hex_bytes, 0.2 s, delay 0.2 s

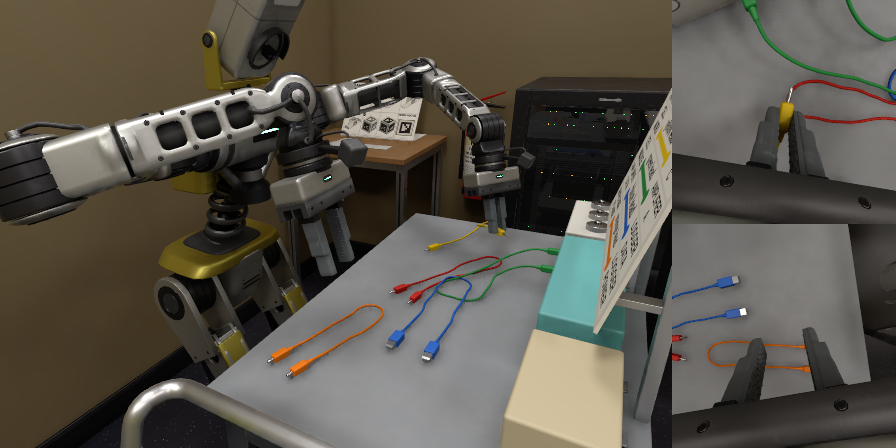R -7 264 547, 25 96 -15, -51 0 -86, 36. L 332 374 912, 12 96 -27, -91 0 -42, 11. Base. Camera 1292, -1 37 93, 100 3 0

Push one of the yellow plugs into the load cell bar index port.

800800800800800800AB983C7308398747FE675FFF800800800
